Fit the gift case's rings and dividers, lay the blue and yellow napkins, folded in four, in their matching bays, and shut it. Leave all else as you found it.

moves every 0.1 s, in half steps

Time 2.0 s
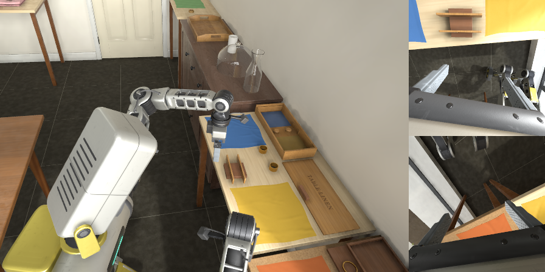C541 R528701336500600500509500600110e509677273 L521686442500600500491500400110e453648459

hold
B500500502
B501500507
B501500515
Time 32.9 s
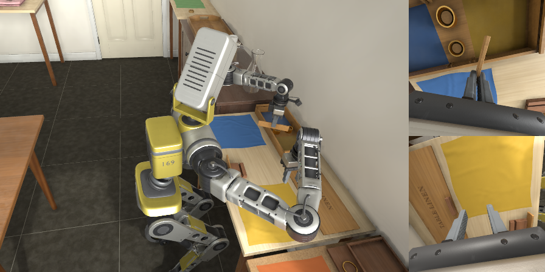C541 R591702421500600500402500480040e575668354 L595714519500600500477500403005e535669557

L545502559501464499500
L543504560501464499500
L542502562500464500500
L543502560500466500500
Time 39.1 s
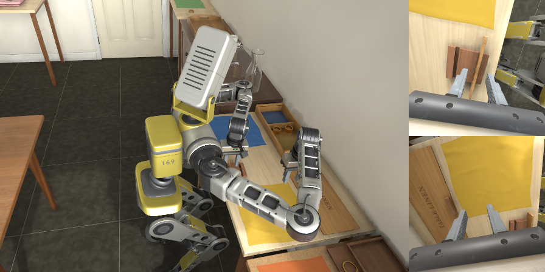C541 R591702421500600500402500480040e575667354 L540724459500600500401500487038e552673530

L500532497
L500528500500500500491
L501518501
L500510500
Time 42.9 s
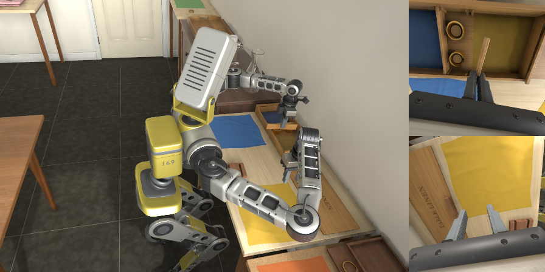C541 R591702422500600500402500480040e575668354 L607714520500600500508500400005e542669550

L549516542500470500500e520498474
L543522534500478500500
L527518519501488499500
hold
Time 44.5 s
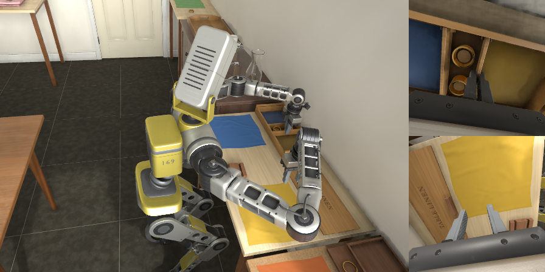C541 R591702421500600500402500480040e575667354 L616730526500600500522500402005e546675543

L500506500
hold
hold
R492504521 L500500500500500500514
R482508540 L500494500500500500512
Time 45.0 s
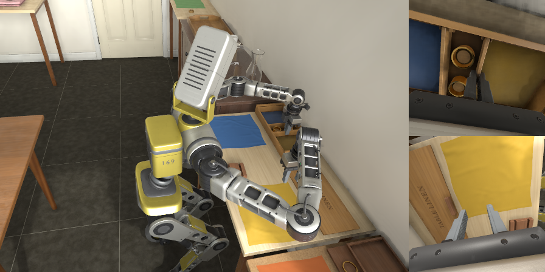C541 R591703423500600501402500480040e576667355 L616730526500600500522500402010e546676543

R477512555 L497464503500504500500
R474512561 L488434505500508500500
R474512564 L472442511500520500500
R474512564 L458470516500530500505e466482546
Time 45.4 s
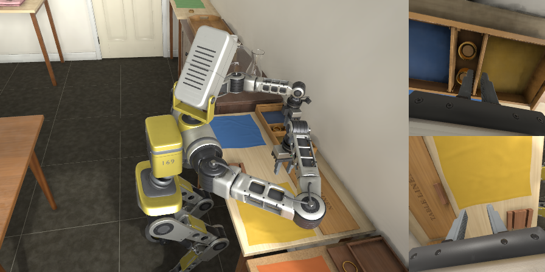C541 R586705436500600500402500480040e582667366 L613720527500600501514501401017e544671546

R475510565500502500500 L451488520499536501500
R474510564 L446496521499538501500
R474510564 L444500521500538500500
R472510562e515492562 L444500521500536500504
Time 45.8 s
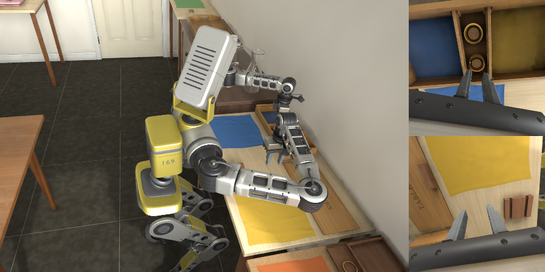C541 R580707450500600500402500481040e587667380 L602718532501600500486500401022e535671558

R474510564 L445500520499536501500
R477510564 L446500521499536501500
R477512564 L446500521501536501500
R475512562 L446500521501536501504
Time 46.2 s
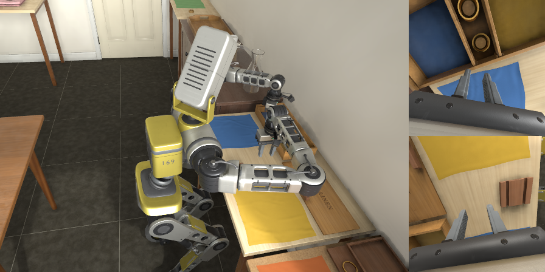C541 R575710464500600500402500480040e590666394 L590718537501600500460500408026e525672566

R474512564 L448500520500538500500e452498530
R471512566 L448500520499538501500e452496527
R471512566 L445500520499536501500e452496524
R472512565500502500500 L446500521500536500504
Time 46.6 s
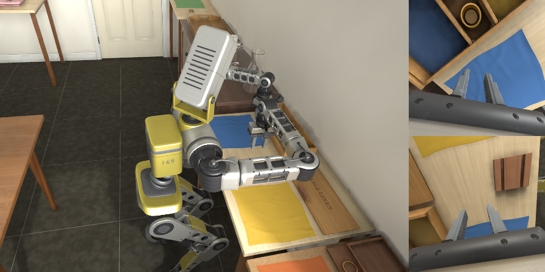C541 R569712478500600500402500480040e589666409 L579718541500600500436500423030e514671572

R472512565 L446498521500536500500
R471512566 L446500521501536501500
R471512564 L446500521501536501500
R474514561 L448500520500536500504
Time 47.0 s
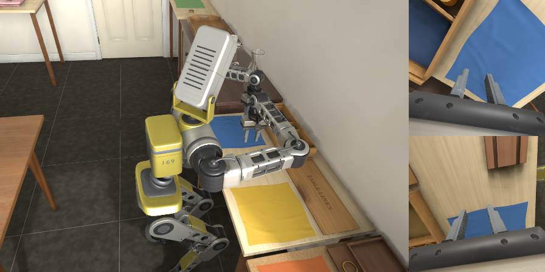C541 R563715492500600499402500481040e585667424 L567718546500600500418501443034e502672577

R475518560 L448500520499536501500
R475524560 L445504520499536501500
R479536554 L441514521500538500500
R482544543 L441528521500536500500
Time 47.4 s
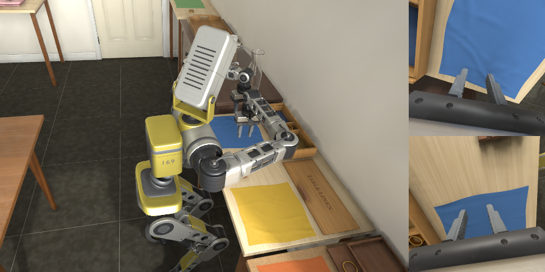C541 R558721505500600499402500481040e580670437 L555719550501600500405501468038e489672579

R488544529e486516523 L449546518501526501500
R495538518 L460556515501516501505
R497522508 L478538509500508500500
hold
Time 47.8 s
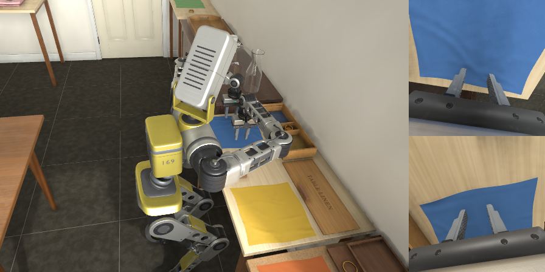C541 R556728509500600499402500481040e577673441 L546729553500600500402500482043e479674579

L500500500500500500497
hold
hold
hold
hold
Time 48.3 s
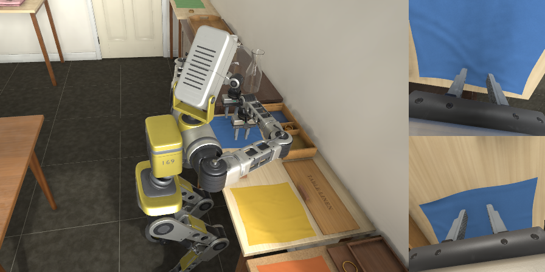C541 R556728509500600500402500481040e577673440 L546729553500600500402500482040e479674579

R500512503 L503510500
R500524506 L504522502
R500528506 L503526503
R501524504 L501524501500498500500
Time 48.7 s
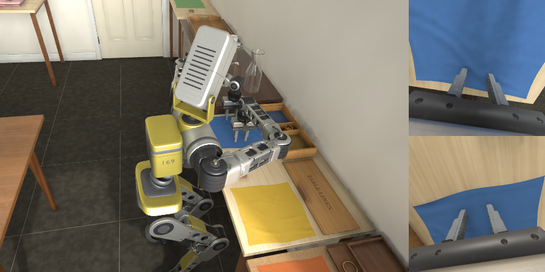C541 R556732510500600500402500481040e577675441 L547733554500600500402500482040e480675579

R500520503 L500520500
R500516503500500500487 L501516501500500500487
R500510500 L503510503
R501504499500500500485 L500506503500500500490
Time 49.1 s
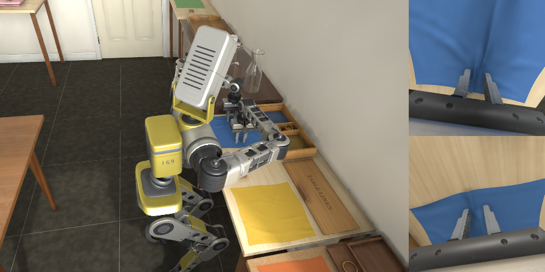C541 R556735510500600500402500481015e576677442 L547735554500600500402500482017e480675579

R502504496 L498506504500500500490
R502504496500500500493 L498506504500500500492
R503504495500500500493 L500506506500500500492
R503504495 L500506506500500500495
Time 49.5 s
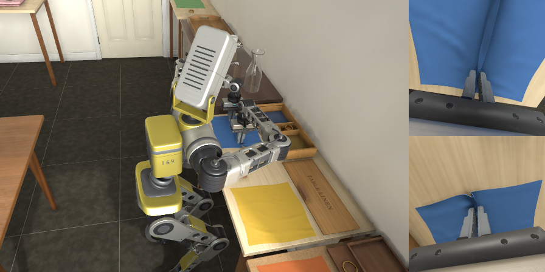C541 R556735510500600501402500481006e577677441 L547735554501600499402501482002e480675579

R502504493 L498506507
hold
hold
R502504496
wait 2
R499474496 L494476505
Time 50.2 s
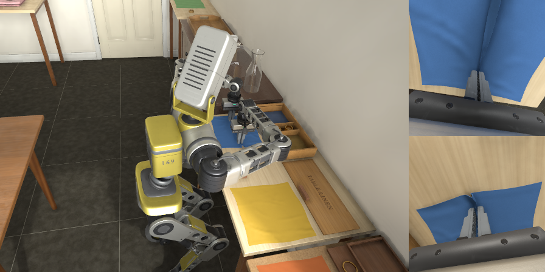C541 R556735510500600501402500481006e577677440 L547735554501600499402501482002e479675579

R495444494 L490446504
R489422497 L487422501
R485414495 L483414502
R478412493e494446505 L479412500
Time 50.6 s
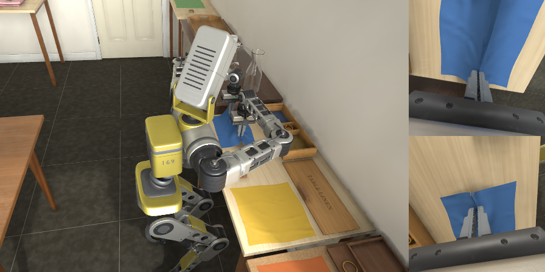C541 R554723509500600501402500481006e577670441 L545723554501600499402501482002e477673579

R472416490 L473416497
R472428490 L470428497
R475444493e490460504 L472442496
R485468495e493470501 L483466499
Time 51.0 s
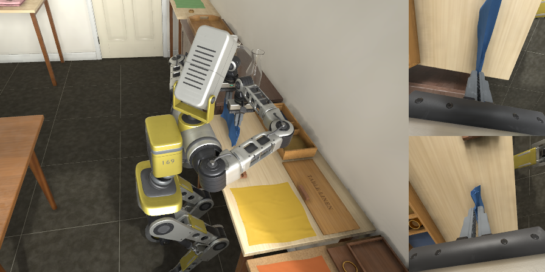C541 R548705508500600501402500481006e575660442 L539706553501600499402501482002e474670579

Re497486500 L493488501
hold
hold
hold
